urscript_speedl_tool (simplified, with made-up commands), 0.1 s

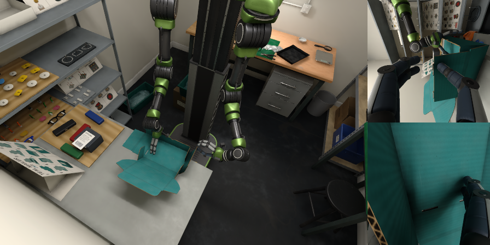R -96 1181 682, 2 95 -30, -43 -26 -87, 126, tips 0 -75 145, 12 74 146, -12 74 147. L 156 1013 582, -91 4 42, -2 99 -14, 34, tips 0 26 146, 12 -25 146, -12 -25 146. Base. Camera 1979, 5 80 60, 100 -6 0

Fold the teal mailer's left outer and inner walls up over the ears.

right: speedl(in_tool([0.000, 0.000, 0.000, 0.00, 0.00, 0.00]), a=5)
right: rq_move(18)
right: set_thumb([0.000, 0.000, 0.000])
right: set_index([0.000, 0.000, 0.000])
right: set_middle([0.000, 0.000, 0.000])
left: speedl(in_tool([-0.006, 0.079, 0.093, 0.33, -0.02, -0.03]), a=5)
left: rq_move(176)
left: set_thumb([0.000, 0.039, 0.000])
left: set_index([0.000, -0.031, 0.000])
left: set_middle([0.000, -0.031, 0.000])
set_base([0.000, 0.000, 0.00])
